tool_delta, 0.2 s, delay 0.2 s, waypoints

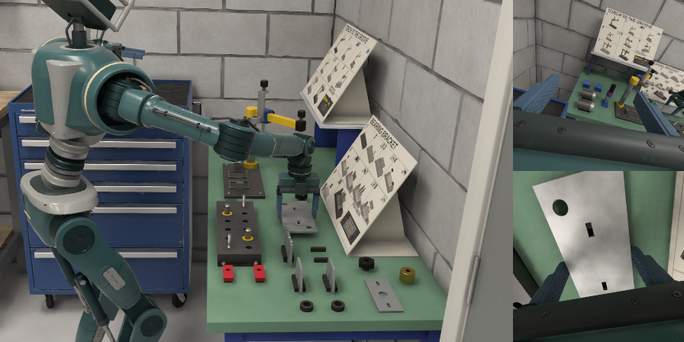R 144 723 1528, 0 100 0, 100 0 8, 90. L -404 393 2126, 99 12 11, 12 -8 -99, 110. Base. Camera 750, 1 36 93, 100 -4 0

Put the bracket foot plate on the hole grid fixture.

R500500483501501501490 B500500500
